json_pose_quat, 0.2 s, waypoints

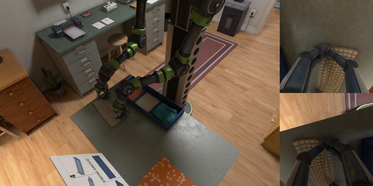R 574 -94 19, 3 0 -100, -99 10 -3, 0, tips 0 -7 146, 12 5 147, -12 6 147. L 582 118 18, 5 0 -100, 100 6 5, 0, tips 0 11 145, 12 -4 147, -12 -3 147. Base. Camera 828 678 950, -38 -52 -77, -75 65 -7
{"right": {"position": [0.574, -0.094, 0.019], "rotation": [0.009, -0.671, 0.741, -0.011], "gripper": 0.000, "thumb": [0.000, -0.007, 0.146], "index": [0.012, 0.005, 0.147], "middle": [-0.012, 0.006, 0.147]}, "left": {"position": [0.582, 0.118, 0.018], "rotation": [0.017, 0.686, 0.728, 0.016], "gripper": 0.000, "thumb": [0.000, 0.011, 0.145], "index": [0.012, -0.004, 0.147], "middle": [-0.012, -0.003, 0.147]}, "base": [0.000, 0.000, 0.000]}

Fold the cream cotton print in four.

{"right": {"position": [0.574, -0.094, 0.030], "rotation": [0.012, -0.671, 0.742, -0.014], "gripper": 0.001, "thumb": [0.000, 0.001, 0.143], "index": [0.012, -0.004, 0.144], "middle": [-0.012, -0.001, 0.144]}, "left": {"position": [0.583, 0.118, 0.029], "rotation": [0.014, 0.686, 0.727, 0.016], "thumb": [0.000, 0.004, 0.143], "index": [0.012, 0.002, 0.144], "middle": [-0.012, 0.003, 0.144]}}
